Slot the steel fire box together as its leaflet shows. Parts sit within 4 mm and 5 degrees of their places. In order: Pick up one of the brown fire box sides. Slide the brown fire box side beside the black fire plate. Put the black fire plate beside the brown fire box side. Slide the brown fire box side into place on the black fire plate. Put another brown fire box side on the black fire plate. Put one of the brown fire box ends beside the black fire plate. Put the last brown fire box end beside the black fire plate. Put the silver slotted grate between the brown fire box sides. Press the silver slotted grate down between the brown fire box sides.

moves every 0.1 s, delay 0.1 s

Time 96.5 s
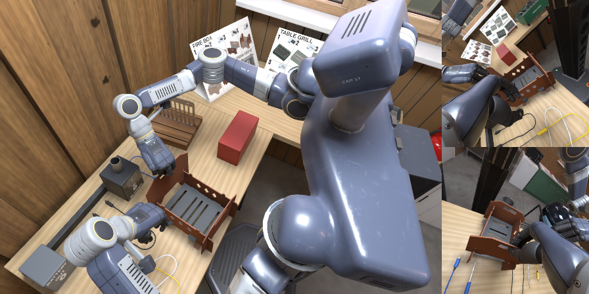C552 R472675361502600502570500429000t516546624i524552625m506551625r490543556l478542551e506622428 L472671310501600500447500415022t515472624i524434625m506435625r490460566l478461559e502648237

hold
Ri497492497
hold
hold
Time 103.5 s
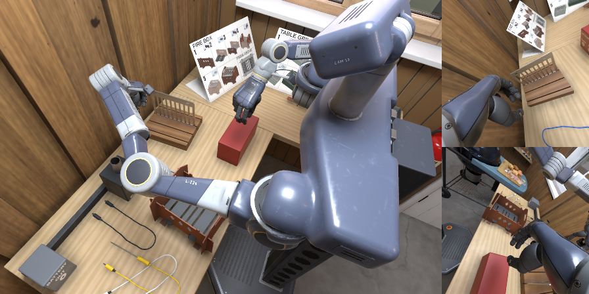C552 R540660413500600500434500425022t515529624i523565625m506566625r490540566l478539560e624613460 L445666425500600500485500401022t515472624i524434625m506435625r490460566l478461559e471627328

B501478443
B501483453
B500489468
L498499495 B500495485
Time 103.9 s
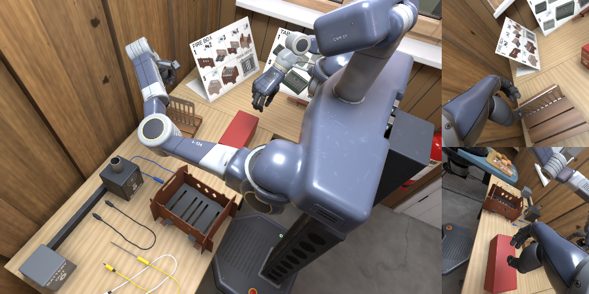C552 R556661427500600499422499437022t515529624i523565625m506566625r490540566l478539560e648613459 L464666455500600500469500405022t515472624i524434625m506435625r490460566l478461559e474627356

hold
hold
hold
R502500501500501500500
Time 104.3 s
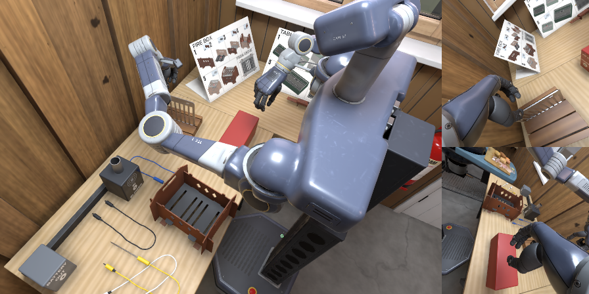C552 R556660427500600500422500438022t515529624i523565625m506566625r490540566l478539560e651613459 L465666456500600500468500405022t515472624i524434625m506435625r490460566l478461559e474627359

R502500501
hold
hold
hold
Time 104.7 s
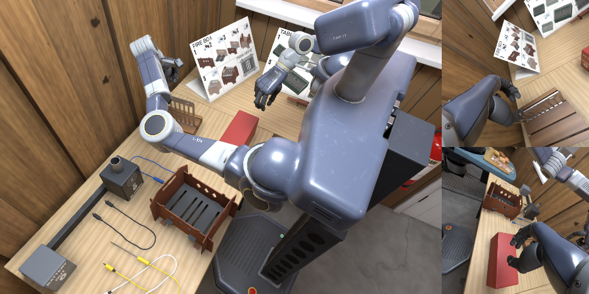C552 R557661428500600500421500439022t515529624i523565625m506566625r490540566l478539560e651613458 L465665457500600500468500405022t515472624i524434625m506435625r490460566l478461559e475627360

hold
L501506499
L501514499
L501517499
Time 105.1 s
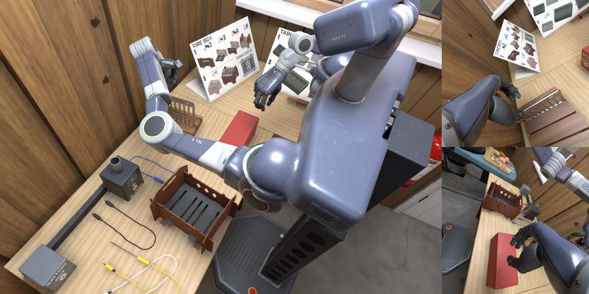C552 R557661427500600500421500439022t515529624i523565625m506566625r490540566l478539560e651612458 L465668457500600500468500405022t515472624i524434625m506435625r490460566l478461559e475627360

L501515499
L501509498
L500502498
hold
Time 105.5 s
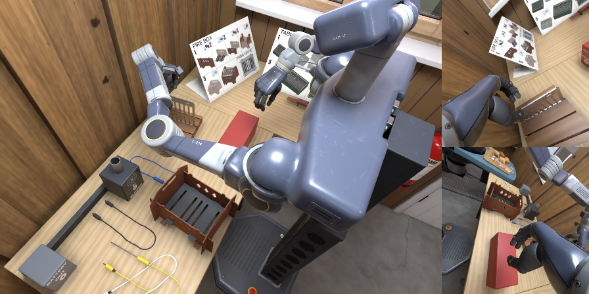C552 R557661428500600500421500439022t515529624i523565625m506566625r490540566l478539560e651613458 L465673457500600500468500405022t515472624i524434625m506435625r490460566l478461559e475631359

hold
L501502498
L500506498
L500513498
L500518499
